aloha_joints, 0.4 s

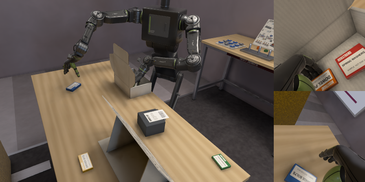R joints 93 33 -123 60 73 -77 117, 605 -391 113, 1 2 -100, 15 -99 -1, 96, tips 15 -9 124, 21 102 125, 4 102 125, -13 103 122, -28 100 105. L joints 56 25 -96 109 20 -66 69, 395 -17 18, -1 0 -100, -87 49 1, 43, tips 15 -18 125, 21 -76 126, 5 -76 125, -12 -75 121, -28 -73 109. Torso joints 473. Base. Camera 1387 585 729, -73 -42 -53, -52 85 3
[0.984, 0.438, -1.671, 1.909, 0.350, -1.146, 1.203, 0.44, 0.015, -0.018, 0.125, 0.021, -0.076, 0.126, 0.005, -0.076, 0.125, -0.012, -0.075, 0.121, -0.028, -0.073, 0.109, 1.621, 0.570, -2.152, 1.053, 1.272, -1.338, 2.043, 1.00, 0.015, -0.009, 0.124, 0.021, 0.102, 0.125, 0.004, 0.102, 0.125, -0.013, 0.103, 0.122, -0.028, 0.100, 0.105, 0.473, 0.000, 0.000, 0.000]

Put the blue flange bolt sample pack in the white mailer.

[0.984, 0.437, -1.671, 1.908, 0.351, -1.146, 1.203, 0.54, 0.015, -0.013, 0.125, 0.021, -0.081, 0.126, 0.004, -0.081, 0.125, -0.012, -0.081, 0.122, -0.028, -0.083, 0.109, 1.621, 0.570, -2.152, 1.053, 1.272, -1.338, 2.043, 1.00, 0.015, -0.009, 0.124, 0.021, 0.102, 0.125, 0.004, 0.103, 0.125, -0.013, 0.103, 0.122, -0.028, 0.101, 0.104, 0.473, 0.000, 0.000, 0.000]
